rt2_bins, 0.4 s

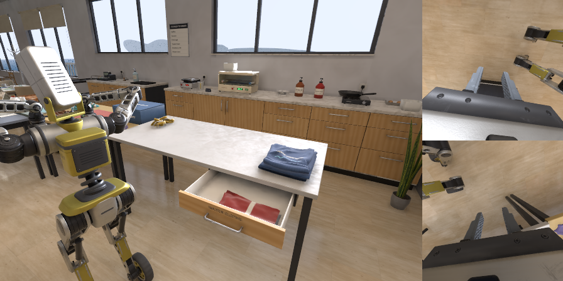R 391 -209 985, 9 1 -100, 100 1 9, 42. L 388 44 985, 9 -2 -100, -100 -1 -9, 41. Base. Camera -1045 324 1448, 58 -72 -37, -78 -63 1

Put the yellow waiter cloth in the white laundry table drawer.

0 128 128 128 128 128 128 158 128 128 128 128 128 128 159 143 128 128
